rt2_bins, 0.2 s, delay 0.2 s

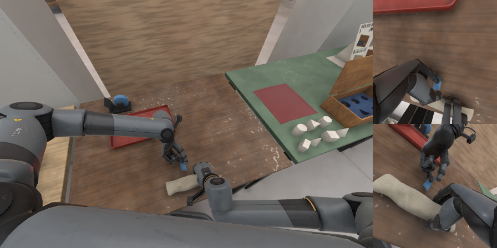R 309 -32 17, -1 -1 -100, 94 33 -2, 41, tips 17 16 124, 26 73 125, 6 74 125, -13 41 66. L 373 50 40, -45 -72 -53, 1 -59 80, 10, tips 17 -28 124, 25 -65 126, 6 -44 75, -13 -40 66. Base. Head 6 54. Camera 122 7 683, 58 6 -81, 10 -100 0

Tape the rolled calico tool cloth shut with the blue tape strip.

0 128 128 128 128 128 128 192 129 133 127 127 126 127 128 126 127 128 128 126 128 128 128 128 128 128 228 128 128 128 128 128 128 128 128 128 128 128 128 128 128 128 128 128
